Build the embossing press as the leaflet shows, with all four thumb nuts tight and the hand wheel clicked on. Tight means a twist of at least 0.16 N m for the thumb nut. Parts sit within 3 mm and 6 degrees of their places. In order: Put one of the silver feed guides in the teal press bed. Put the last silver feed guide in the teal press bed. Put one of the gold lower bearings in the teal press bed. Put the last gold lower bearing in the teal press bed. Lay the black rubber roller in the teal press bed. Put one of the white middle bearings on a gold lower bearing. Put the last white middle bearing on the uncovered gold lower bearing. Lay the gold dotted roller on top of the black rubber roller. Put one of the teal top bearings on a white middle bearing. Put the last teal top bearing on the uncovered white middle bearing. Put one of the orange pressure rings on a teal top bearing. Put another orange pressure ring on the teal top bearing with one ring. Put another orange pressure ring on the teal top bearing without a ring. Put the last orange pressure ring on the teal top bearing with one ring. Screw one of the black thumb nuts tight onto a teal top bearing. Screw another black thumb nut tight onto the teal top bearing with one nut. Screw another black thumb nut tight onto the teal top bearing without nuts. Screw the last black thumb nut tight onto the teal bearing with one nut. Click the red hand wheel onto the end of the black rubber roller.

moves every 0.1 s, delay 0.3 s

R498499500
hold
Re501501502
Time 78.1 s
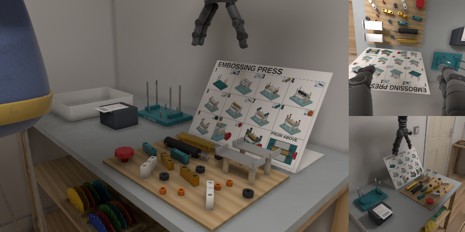C517 R538509490500600500431500572152t500408677i515590678m485590678e569402389

hold
Re502499502
R498500500e502498503
R499499500e502496503
Re503496503
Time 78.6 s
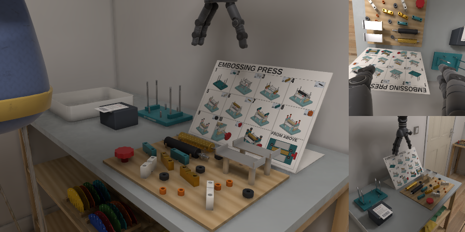C517 R538510490500600500431500572152t500408677i515590678m485590678e569402389

Re503495504
Re503495504
R498500500e503495504
Re503494504
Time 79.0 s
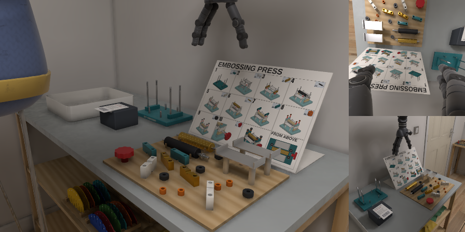C517 R538510490500600500431500572152t500408677i515590678m485590678e570398390

Re503494504
Re502494503
Re502495503
Re502495503
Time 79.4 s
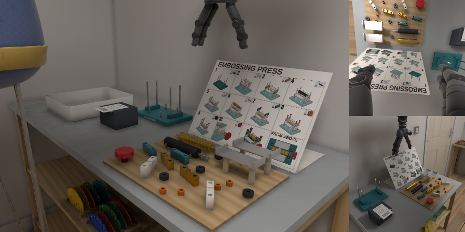C517 R538510490500600500431500572152t500408677i515590678m485590678e571395392

Re502494503
R498498499e502496503
Re501497502
Re501499502
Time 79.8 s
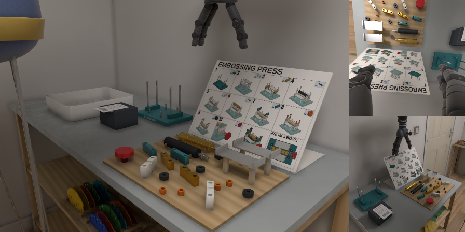C517 R538510490500600500431500572152t500408677i515590678m485590678e572391393

hold
R499497501e500499501
hold
hold
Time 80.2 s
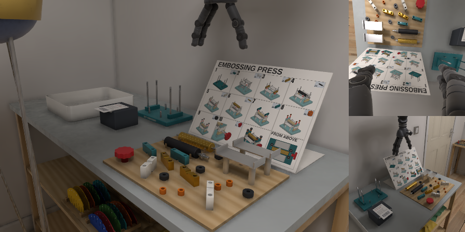C517 R538510490500600500431500572152t500408677i515590678m485590678e572389393

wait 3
R499498499 B500501500
B500502500
R499499499 B500502500
R500499498 B500503499
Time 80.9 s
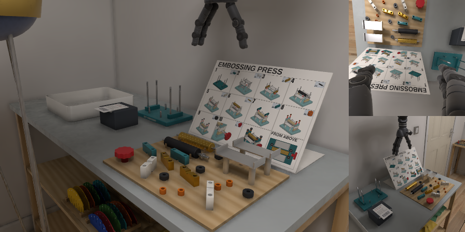C517 R538509490500600500431500572152t500408677i515590678m485590678e572389393

R501499497 B500504499
R501498498 B500504499
R501498498 B499505499
R502498497 B499506500
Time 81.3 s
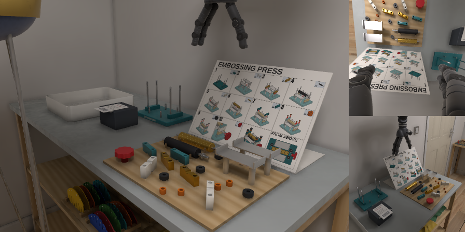C517 R538510490500600500431500573152t500408677i515590678m485590678e572389393

R501499496 B500506500
R502499496 B500506499
R503499496500499500500 B500507499
R503498495 B500508499
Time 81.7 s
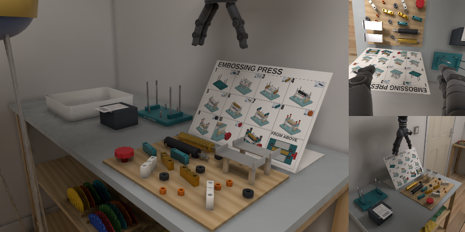C517 R538509490500600500431500573152t500408677i515590678m485590678e571389393

R503498495 B499509498
R504499495 B499509498
R504499495 B500510499
R505499494 B500510499
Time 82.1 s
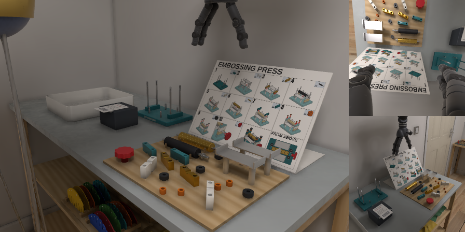C517 R538509490500600500431500572152t500408677i515590678m485590678e570389392

R505499494 B499511498
R505498494 B499511498
R504498494 B500511498
R505499493500499500500 B500512499
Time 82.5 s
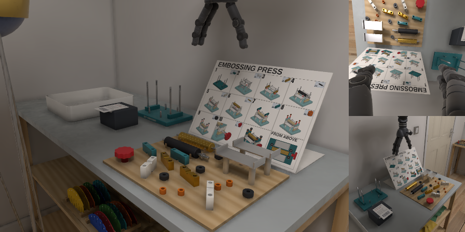C517 R538510490500600500431500573152t500408677i515590678m485590678e568389392

R506499493 B499513499
R506499493 B499514498
R505498492e503498493 B500514498
R506498492500499499500 B500514498
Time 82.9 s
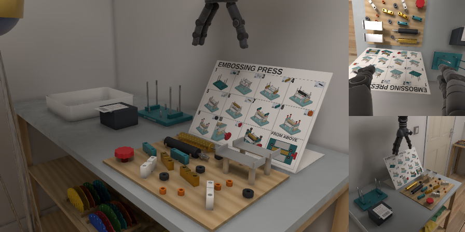C517 R538510490500600501431499572152t500408677i515590678m485590678e566389391

R507499492 B499514498
R507499491 B499514498
R508498491 B499515498
R508499492 B499516497
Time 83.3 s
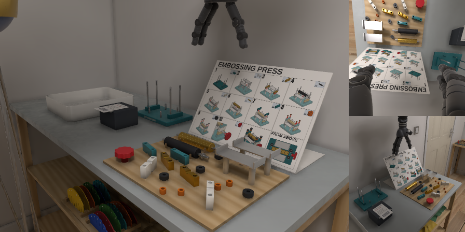C517 R538510490501600501431500572152t500408677i515590678m485590678e563388391

R507499492 B499516497
R507498492500499500500 B500516498
R507499491 B500516498
R508499491 B499516498
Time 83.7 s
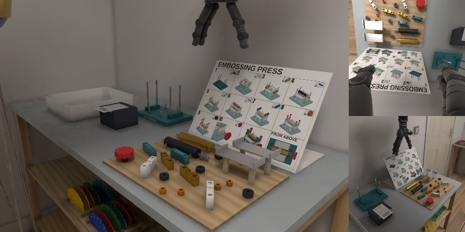C517 R538509490500600501432500573152t500408677i515590678m485590678e560388390

R508499490 B499516498
R508498490499499500500 B499517497
R508498491e502498493 B499517497
R508499491e502498492 B499517498
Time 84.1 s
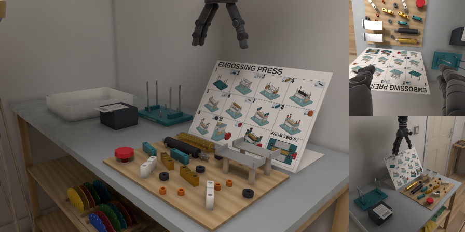C517 R538509490500600501431500573152t500408677i515590678m485590678e557388389

R508499491 B499517498
R508498491 B499517497
R509498490500499500500 B500517497
R508499490 B500517498
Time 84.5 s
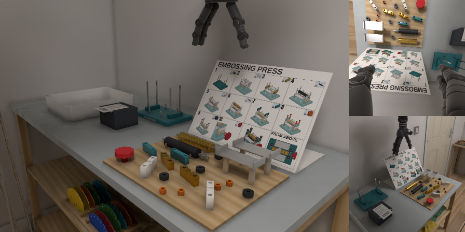C517 R538510490500600500431500572152t500408677i515590678m485590678e553387389

R509499491 B499517498
R508498491 B499517497
R507498490500499499500 B499517497
R508498490 B499517498
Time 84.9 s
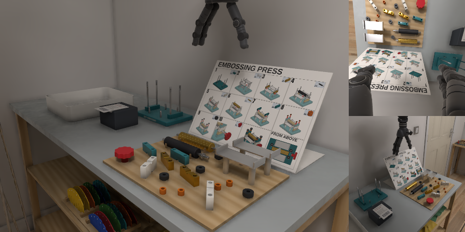C517 R538510490500600500431500572152t500408677i515590678m485590678e549388388

R509498491 B499517498
R509499491500500500500 B499517498
R508499491e501499492 B499517497
R508499491 B500517497
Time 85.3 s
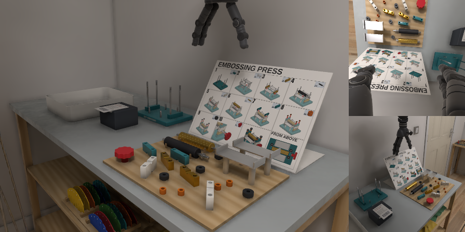C517 R538509490500600500431500572152t500408677i515590678m485590678e545388388

R507498491500499500500 B500516498
R507499491 B499515498
R507499491 B499516498
R507498491 B499516498
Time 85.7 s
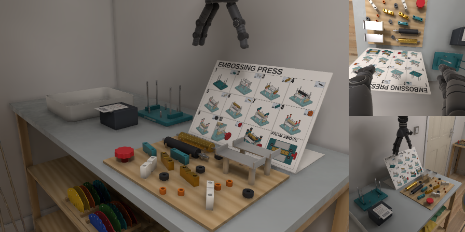C517 R538509490500600500431500573152t500408677i515590678m485590678e540387388

R507498493 B499515498
R507498493 B499514498
R507499492500499500500 B500514497
R507499491 B500514498
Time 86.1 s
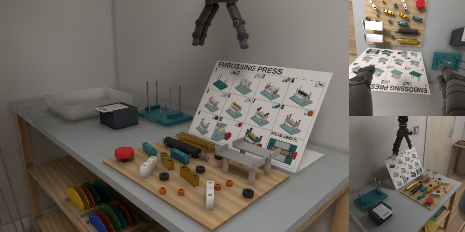C517 R538509490500600500431500573152t500408677i515590678m485590678e536387388

R506499493 B499514498
R505498493 B499514498
R505498493500499499500 B499513498
R505498494e500499496 B500512498
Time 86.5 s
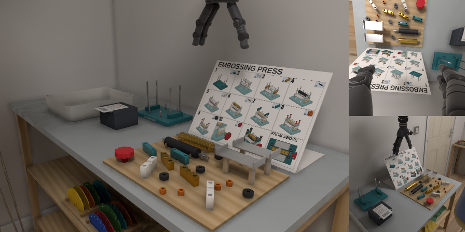C517 R538510490500600500431499572152t500408677i515590678m485590678e532388387

R506498493 B500512498
R506498494 B499511499
R505499494 B499511499
R504498494 B500510498
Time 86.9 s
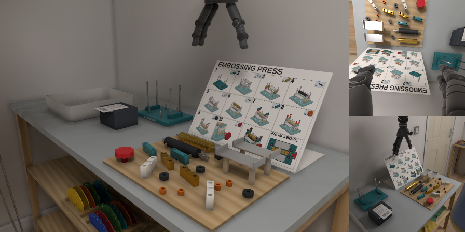C517 R538509490500600500431500572152t500408677i515590678m485590678e528387388

R504498495 B500510498
R504499495 B499510499
R503499496 B499509499
R502498496500499500500 B500508499
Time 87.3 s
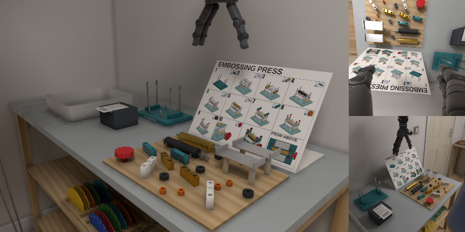C517 R538509490500600501431500573152t500408677i515590678m485590678e525387388

R502498496 B500507499
R503499496 B500507499
R502499496 B500506499
R501498497 B500505499
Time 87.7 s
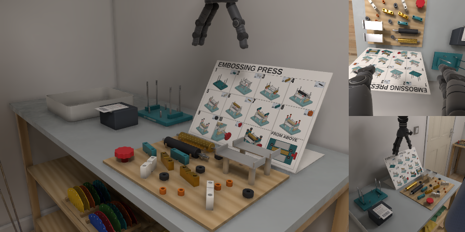C517 R538509490500600501431500572152t500408677i515590678m485590678e523388388

R501498498 B499505499
R501498498 B499505499
R500498498 B500504500
R500498498 B500503500
